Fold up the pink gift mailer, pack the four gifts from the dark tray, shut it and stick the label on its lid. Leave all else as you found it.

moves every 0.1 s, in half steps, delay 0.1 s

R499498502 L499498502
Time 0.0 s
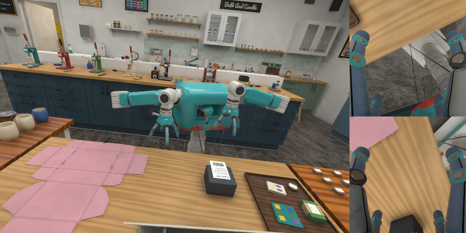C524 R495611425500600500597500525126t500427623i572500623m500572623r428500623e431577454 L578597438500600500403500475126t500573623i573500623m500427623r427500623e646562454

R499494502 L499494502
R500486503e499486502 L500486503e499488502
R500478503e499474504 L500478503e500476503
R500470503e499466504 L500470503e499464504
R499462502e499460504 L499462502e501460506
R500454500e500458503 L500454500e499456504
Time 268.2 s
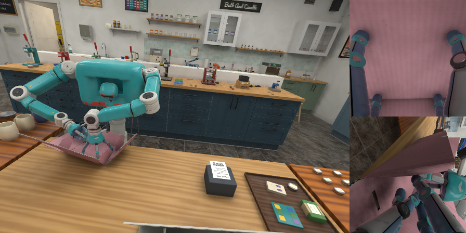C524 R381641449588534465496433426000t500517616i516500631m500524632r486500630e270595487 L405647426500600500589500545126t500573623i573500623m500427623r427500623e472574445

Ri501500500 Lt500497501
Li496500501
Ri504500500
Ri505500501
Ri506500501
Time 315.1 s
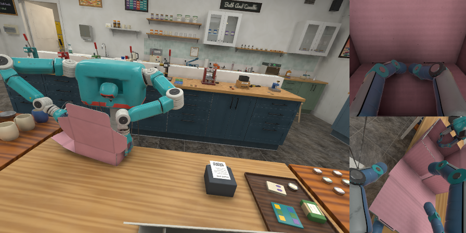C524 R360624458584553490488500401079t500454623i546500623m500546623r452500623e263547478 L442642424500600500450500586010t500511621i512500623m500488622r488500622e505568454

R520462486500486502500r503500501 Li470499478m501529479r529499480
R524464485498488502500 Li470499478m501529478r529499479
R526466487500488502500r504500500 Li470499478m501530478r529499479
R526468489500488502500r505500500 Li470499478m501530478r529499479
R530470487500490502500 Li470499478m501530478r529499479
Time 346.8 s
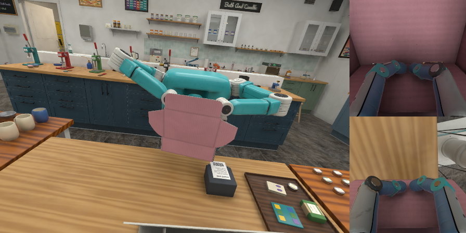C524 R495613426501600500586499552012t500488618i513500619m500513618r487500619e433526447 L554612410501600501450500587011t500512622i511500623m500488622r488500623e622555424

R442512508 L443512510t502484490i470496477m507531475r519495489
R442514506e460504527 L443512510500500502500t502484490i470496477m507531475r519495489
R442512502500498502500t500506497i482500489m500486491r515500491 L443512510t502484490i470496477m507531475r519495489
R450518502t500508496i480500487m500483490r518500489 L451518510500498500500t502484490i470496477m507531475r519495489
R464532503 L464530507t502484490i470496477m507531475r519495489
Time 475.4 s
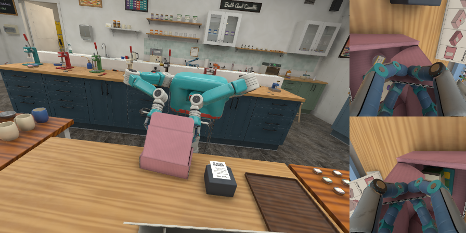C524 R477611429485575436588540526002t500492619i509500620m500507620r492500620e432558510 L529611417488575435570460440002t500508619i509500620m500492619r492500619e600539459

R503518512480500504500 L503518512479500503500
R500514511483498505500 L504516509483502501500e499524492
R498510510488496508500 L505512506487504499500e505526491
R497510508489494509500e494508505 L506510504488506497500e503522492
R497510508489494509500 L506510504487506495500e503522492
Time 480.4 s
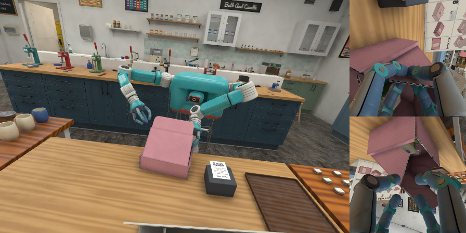C524 R466601447561559447577439520035t500476623i524500624m500524623r476500623e411559544 L531619421482553417562441449002t500508619i509500620m500492619r492500619e600550456

R508482499512500464500m500502500
R508484499511502465500t500498500i503500500m500502500r498500500
R506486499511502466500
R508486499513502466500t500497500i502500500m500502500r497500500
R508484499513502466500m500502500
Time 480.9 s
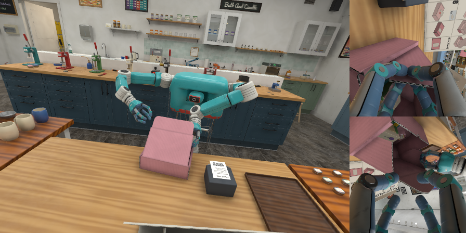C524 R469598447577542452553416510040t500473623i527500624m500527623r473500624e411567542 L531619421482553417562441449002t500508619i509500620m500492619r492500619e600550456

R507484501511500466500t500497500i502500500m500503500r497500500
R509486500511500466500
R511488500512502468500
R515494495509500481500
R520498491
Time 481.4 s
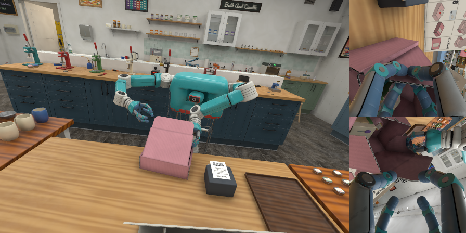C524 R471595446586523455525403499046t500470623i529500624m500530624r470500624e412573541 L531619421482553417562441449002t500508619i509500620m500492619r492500619e600550456

R524502489
R525504491
R523504492
R522504490
R524504489
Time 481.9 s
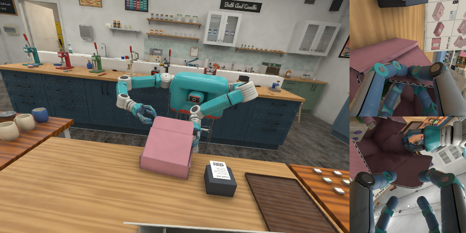C524 R477596443587522456524403499047t500470623i529500624m500530624r470500624e414575536 L531619421482553417562441449002t500508619i509500620m500492619r492500619e600550456

R522502490
R513498494
R504496500
R501496502
hold
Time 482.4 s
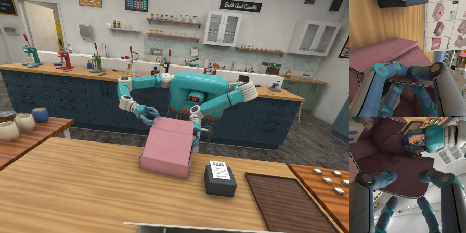C524 R481597441587522455524403499047t500470623i529500624m500530624r470500624e415576534 L531619421482553417562441449002t500508619i509500620m500492619r492500619e600550456

Rt500505500i494500500m500495500r505500500
R503496501t500506500m500494500r506500500
R504494500499502498500t500509500i491500500m500491500r510500500
R504494500m500494500r506500500
R504494498t500506499i493500499m500494499r506500499
Rt500502499i497500499m500497499r503500499
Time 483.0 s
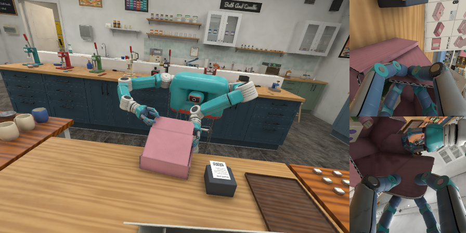C524 R481597441586522455524403499029t500479623i521500624m500522624r479500624e415576534 L531619421482553417562441449002t500508619i509500620m500492619r492500619e600550456

Rt500508497i488500495m500489495r512500495
Rt500503500i496500500m500497500r503500500
Rt500503501i497500501m500497501r503500501
Rt500502501m500500502r501500502
Rt500502499i496500498m500496498r504500498
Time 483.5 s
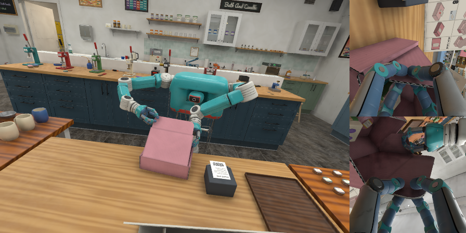C524 R482597441586522455524403499017t500485623i514500623m500516623r485500623e415576534 L531619421482553417562441449002t500508619i509500620m500492619r492500619e600550456

Rt500512494i482500490m500483491r518500491
Rt500504500i497500500m500496500r504500500
Rt500501502i505500502m500505502r495500502
Rt500499500i496500498m500498499r504500498
Rt500509493i482500488m500483489r518500488
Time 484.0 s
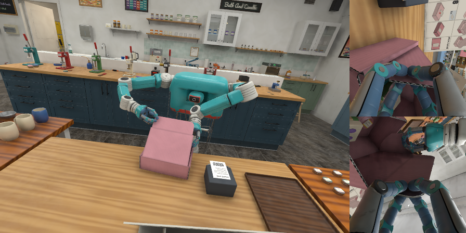C524 R482597441586522455524403499009t500490622i511500622m500512622r489500622e415576534 L531619421482553417562441449002t500508619i509500620m500492619r492500619e600550456

R501496502t500519486i471500478m500471479r530500478
Rt500519487i472500478m500473480r528500478
Rt500517489i472500478
Rr528500478
hold
Ri471500477m500474479
hold
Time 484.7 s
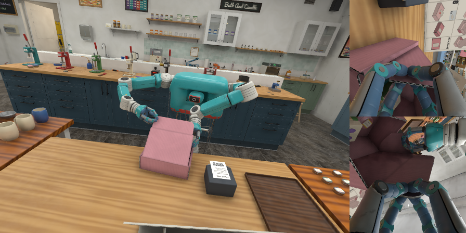C524 R482597441587521455524403499002t500493620i508500621m500508620r492500621e415576534 L531619421482553417562441449002t500508619i509500620m500492619r492500619e600550456

hold
L503496501499502498500e507508497
Li476500482m500522483e511512495
L502496499499502498500t500491494i482500488m500516489r517500488
L504498500498502496500t500503501i498500498m500501499r501500499
L504498500498502496500t500511504i510500503m500489504r489500504
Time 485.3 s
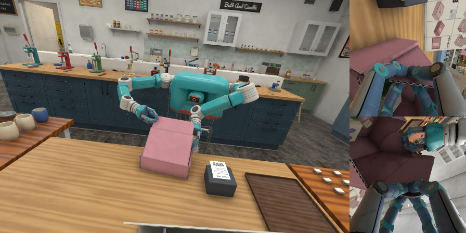C524 R482597441586521455524403499002t500493620i508500621m500508620r492500621e415576534 L531619420481553417560440448003t500508619i509500620m500492619r492500619e602551455

L503496503498502496500t500512504i512500503m500487504r487500504
L505490511t500510504i513500504m500486504r486500504
L503484523t500504501i506500502m500493502r493500501
L504480529i501500501m500498501r498500500
L506480528t500499500i499500500m500501500r501500500
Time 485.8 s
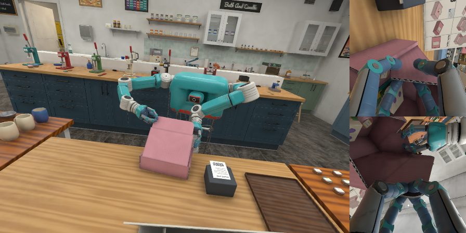C524 R482597441586521455524403499002t500493620i508500621m500508620r492500621e415576534 L532617423482553417558438447028t500521623i521500623m500479623r479500623e602550455

L506480528e508498499
L509480525502500499500e515508495
L521484513504500498500e528502494
L533486501506500499500
L540486496506500499500
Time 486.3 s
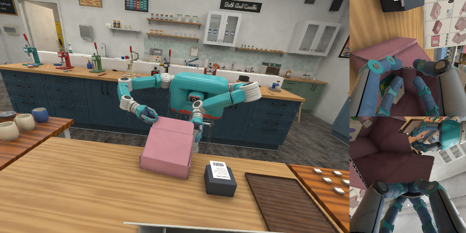C524 R482597441587521455524403499002t500493620i508500621m500508620r492500621e415576534 L536613428482555418558439446027t500520624i520500623m500480623r480500623e608549454

L541488495506500499500
Rt500515490i471500476r528500477 L542488497508500499500
R502498504498500501500 L539486498510500498500t500504500i503500500m500497500r497500500
R501502506486500504500 L523482497514500496500
R502506510473500508500 L509476496518498496500m500497500r497500500e517472508
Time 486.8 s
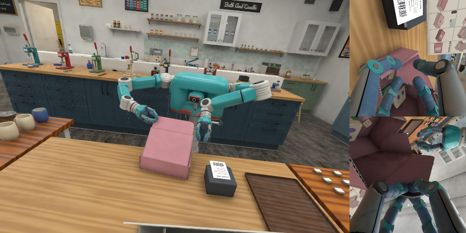C524 R482597441586521454524403501002t500493620i508500621m500508620r492500621e415577535 L547611427483561423557443441029t500522624i521500623m500479623r479500623e620545455

R502510510468500508500 L501472497520498496500t500504500i505500500m500495500r495500500
R502510510468500508500i471500475 L502472499522500495500i504500500m500496500r496500500
R501510508468502508500 L502476499522500495500t500506500i506500500m500494500r494500500
R501510506468502508500 L499474498522498495500t500503500i503500500m500497500r497500500
R501510506470500507500 L499474498522498495500t500506500i507500500m500493500r493500500
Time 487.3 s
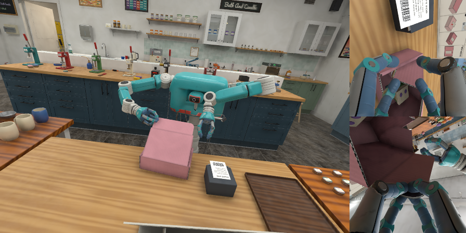C524 R482600443585513449530409528003t500492621i507500621m500508621r493500621e414587539 L548605426486576436555453432042t500528624i527500623m500473623r473500623e623539456

R502510504468500508500 L500472496523500497500t500502500i503500500m500497500r497500500
R502510504468500508500 L501472497523500497500t500507500i508500500m500493500r492500500
R502510504468500508500 L501472497522498495500t500503500i503500500m500497500r497500500
R502510504468500508500 L501474497522498495500t500508500i508500500m500492500r492500500
R501510502468500508500m501473479r526500479 L497476497520500496500t500502500i503500500m500497500r497500500
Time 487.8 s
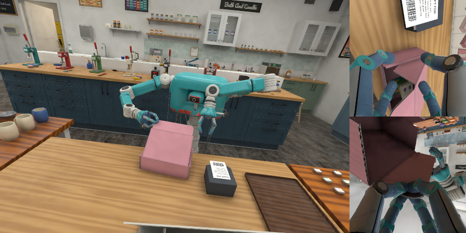C524 R482603444585503447535422552003t500492621i507500621m500509621r493500621e417598542 L547599426491588454555466424055t500535624i534500624m500466623r466500624e623536457

R502510499468500508500m501473479 L484486498518500496500t500508500i509500500m500491500r491500500
R502510499468500508500m501473478 L469496499518500496500t500503500i503500500m500497500r497500500
R500510500466500508500i471500474m501473478 L462500499518500496500t500510500i510500500m500490500r490500500
R499510498466502508500m501473478 L460498498516498497500t500503500i503500500m500497500r497500500
R499510498468502508500m501473478 L460498498516498497500t500510500i510500500m500490500r490500500
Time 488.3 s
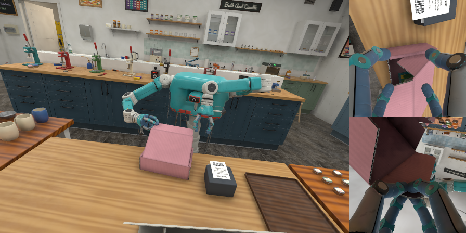C524 R482607444585493447540443572003t500492621i507500621m500509621r493500621e422609543 L541597425494595470554478419074t500544624i543500624m500457624r457500624e613539457

R501510497468500508500m501473478 L461498496516500497500t500503499i504500499m500496499r496500499
R500510496468500508500m502473478 L461498496516500497500t500510499i511500499m500489499r489500499
R500508496468502508500m502473478 L462498497516500497500t500504500i505500500m500495500r495500500
R500508496468502508500m502473478 L462498499516498497500t500510500i510500500m500489500r490500500
R500508496471500509500t501516489m502473478 L461498500515498495500t500502500i503500500m500497500r497500500
